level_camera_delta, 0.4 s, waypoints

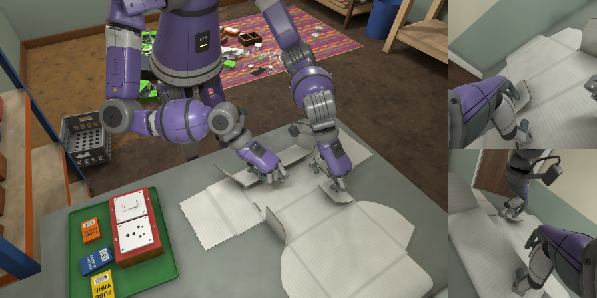R 104 646 472, 13 99 -9, 81 -16 -56, 29, tips 16 16 107, 16 78 107, 6 44 74, -10 40 66. L 265 656 470, -5 100 7, -58 -9 81, 29, tips 16 -17 107, 16 -77 108, 6 -44 74, -10 -41 66. Base. Camera 677, -2 74 67, 100 3 0

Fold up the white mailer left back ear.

R501504500500500500501t502499500i500500500m500499500r500500500 L501511501499511500501t500500500i499499500m500500501r500500500 B500500500
